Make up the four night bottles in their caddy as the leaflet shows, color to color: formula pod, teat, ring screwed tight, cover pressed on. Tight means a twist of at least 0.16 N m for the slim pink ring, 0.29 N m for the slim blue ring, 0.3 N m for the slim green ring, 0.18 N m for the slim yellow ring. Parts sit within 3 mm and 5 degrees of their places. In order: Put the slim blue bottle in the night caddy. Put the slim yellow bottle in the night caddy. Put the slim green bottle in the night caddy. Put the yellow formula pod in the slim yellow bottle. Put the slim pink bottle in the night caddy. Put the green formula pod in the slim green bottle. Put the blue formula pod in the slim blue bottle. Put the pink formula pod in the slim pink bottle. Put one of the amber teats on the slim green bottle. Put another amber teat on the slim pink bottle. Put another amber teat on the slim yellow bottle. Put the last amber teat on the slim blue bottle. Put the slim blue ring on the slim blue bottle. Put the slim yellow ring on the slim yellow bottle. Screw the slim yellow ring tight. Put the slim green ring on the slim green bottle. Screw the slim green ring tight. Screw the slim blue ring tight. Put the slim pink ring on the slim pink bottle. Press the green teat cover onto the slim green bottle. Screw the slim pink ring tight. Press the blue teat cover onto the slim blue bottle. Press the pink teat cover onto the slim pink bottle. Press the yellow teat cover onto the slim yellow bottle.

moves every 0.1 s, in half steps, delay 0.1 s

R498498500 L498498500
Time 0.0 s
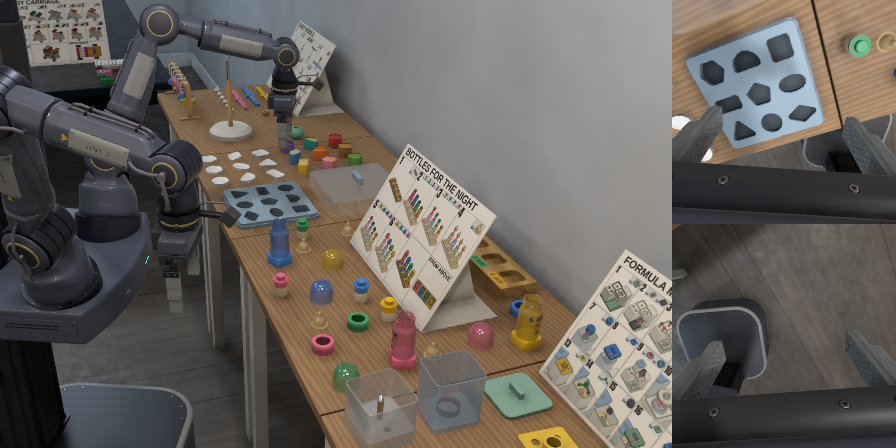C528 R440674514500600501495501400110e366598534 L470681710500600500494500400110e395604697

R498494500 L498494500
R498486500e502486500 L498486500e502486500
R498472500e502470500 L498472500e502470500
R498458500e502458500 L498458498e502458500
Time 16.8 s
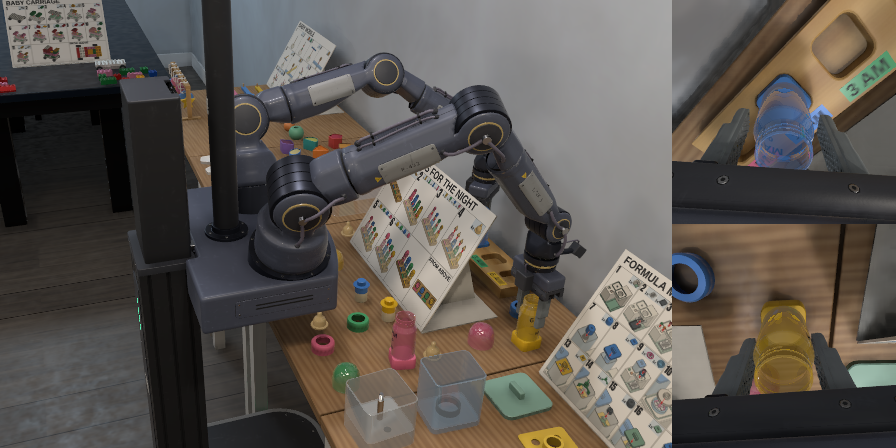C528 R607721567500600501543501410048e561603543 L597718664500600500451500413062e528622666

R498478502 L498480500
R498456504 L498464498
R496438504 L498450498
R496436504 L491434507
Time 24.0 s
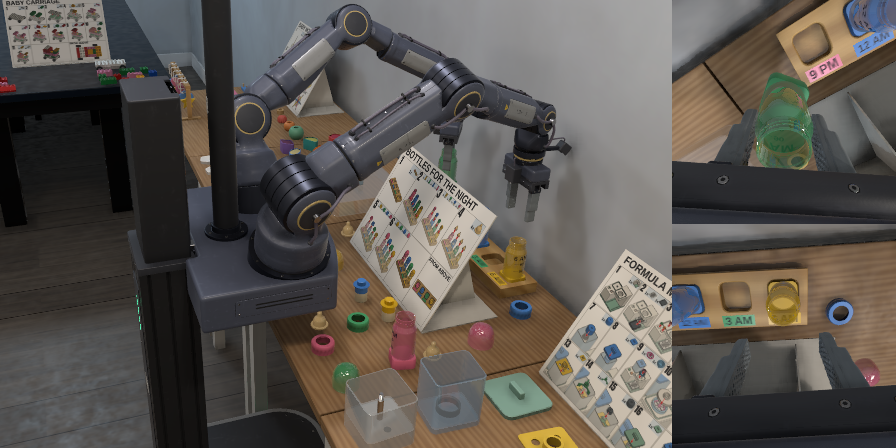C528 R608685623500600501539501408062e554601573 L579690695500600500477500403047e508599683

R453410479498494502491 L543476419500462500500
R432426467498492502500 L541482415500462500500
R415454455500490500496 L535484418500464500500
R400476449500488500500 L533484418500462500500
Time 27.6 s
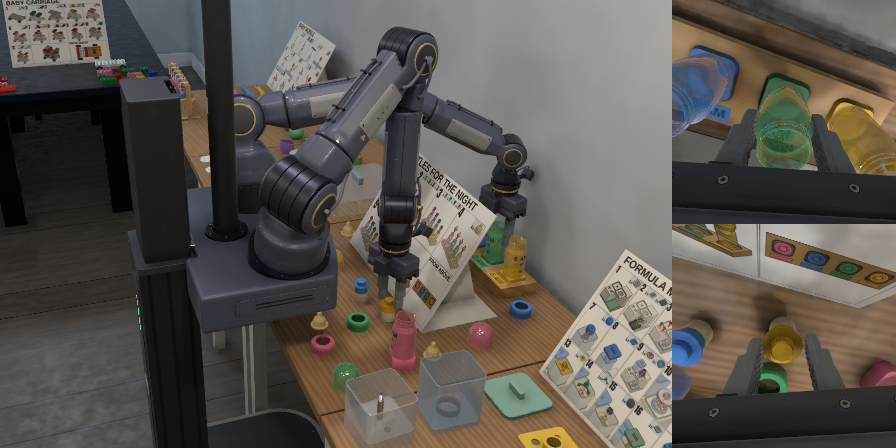C528 R535726587500600501566501425037e534589591 L604717644500600500557500418047e533626648

R498498500500500500476 L498498498500500500515
hold
hold
hold
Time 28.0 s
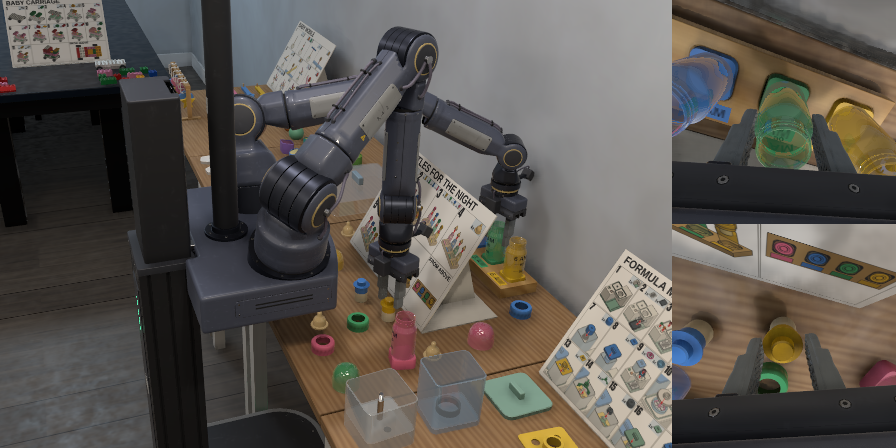C528 R535726587500600500566501425031e534589591 L604717644500600500557500418056e533626647

hold
hold
hold
R500492500500500500493 L498492500
R500482500500500500504 L498484500
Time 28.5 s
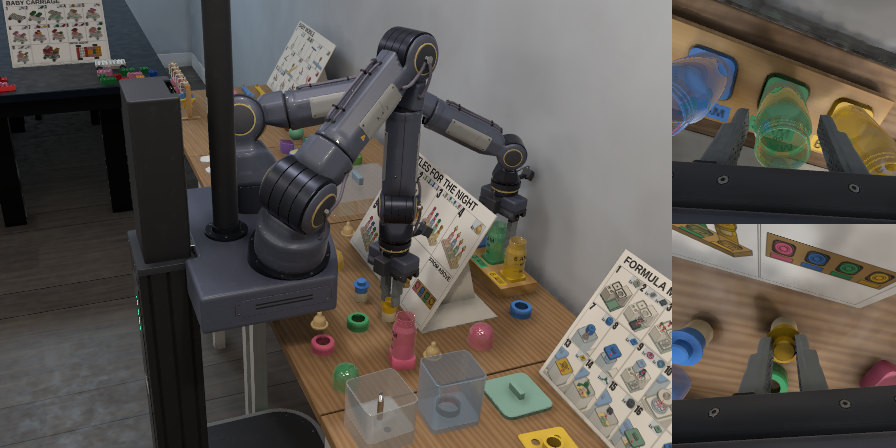C528 R535726587500600500566501425020e534589591 L604717644500600500557500418062e533626647

R498462500 L498476498
R494444501 L496468498
R496442498e503452415 L496456500
R498454496e506466425 L496448500
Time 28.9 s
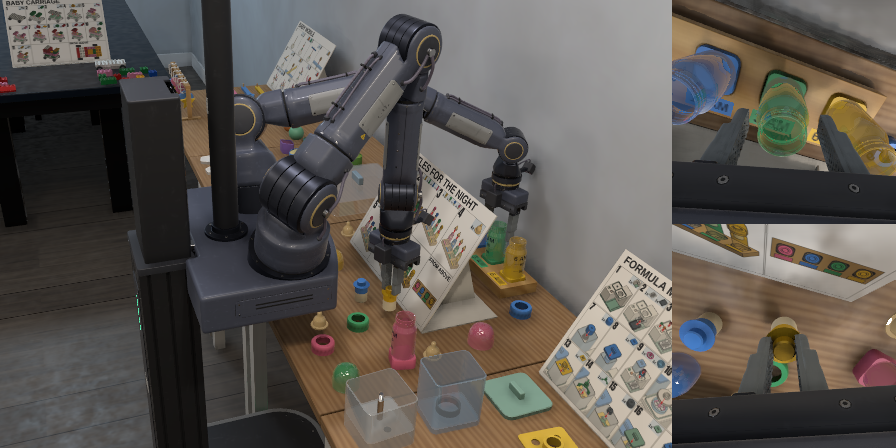C528 R535717587500600501566501425020e534582581 L604712643500600500557500418062e532623648

R500474498e505484453 L498452500
R498492500e504496483 L496466500
L496482500
hold
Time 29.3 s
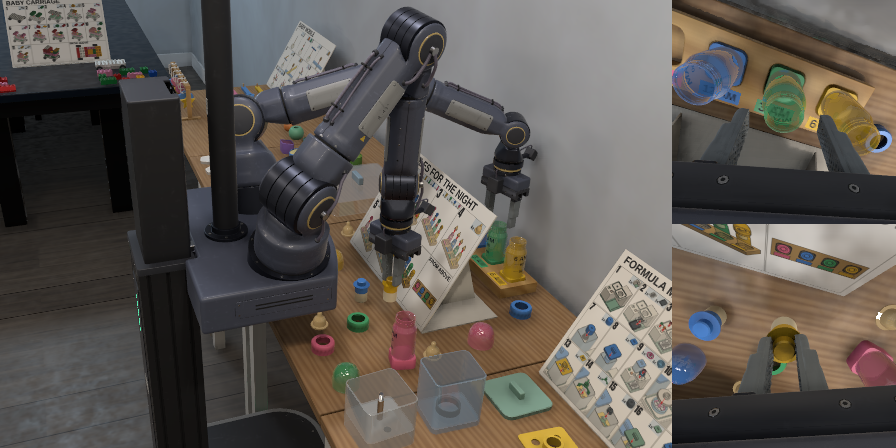C528 R535712587500600500566501425020e534577571 L604703644500600500557500418062e530617648

R498498500
hold
R500496498 L498494500
R507482487 L496474498
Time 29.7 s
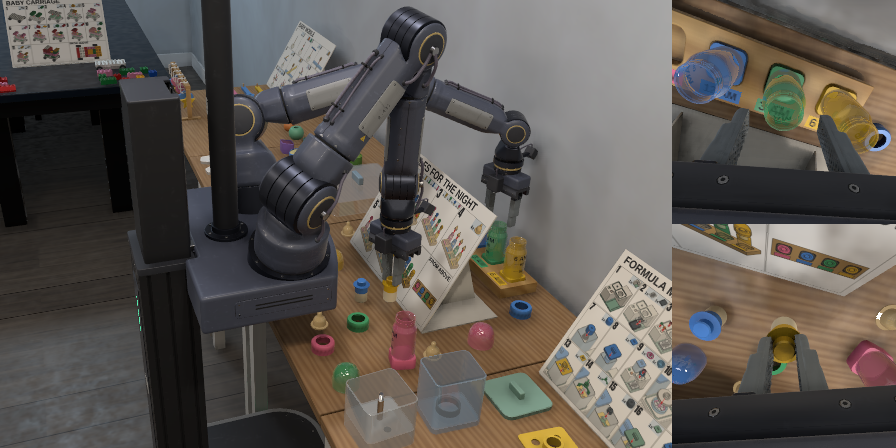C528 R535712587500600500566501425020e534577571 L604703644500600500557500418062e530617648

R515466470 L494448497
R530460444 L494418497
R546460423 L496396498
R555462411 L491390493
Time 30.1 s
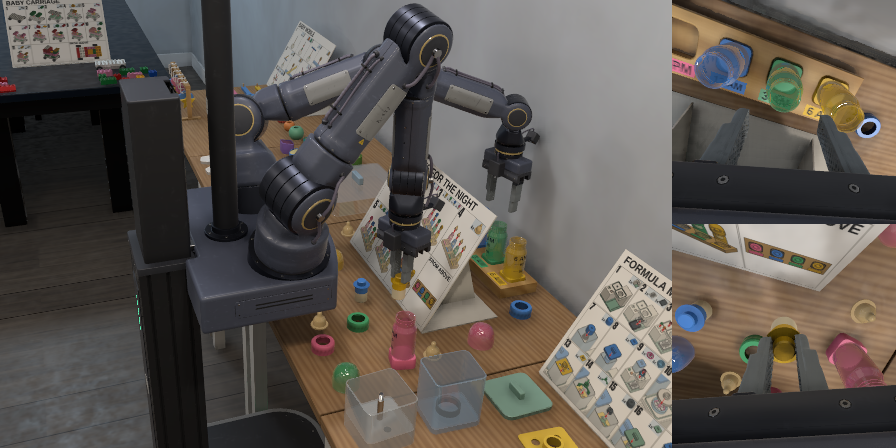C528 R540705579500600501566501425020e535574557 L603690643500600500557500418062e528611648

R558462405 L486392485
R559466399 L481392478500498500500
R559470397 L474398467
R557468399 L460422450e469448489
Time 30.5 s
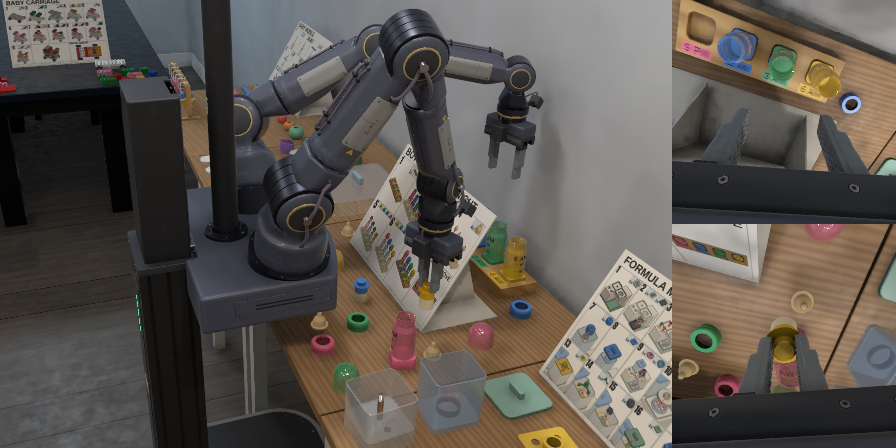C528 R553698558499600501566501425020e530571532 L601668640500600500558500419062e523600646

R556466403 L446450433
R554468407 L439484420
R556472407 L434506411500498500500
R558470409 L436518409
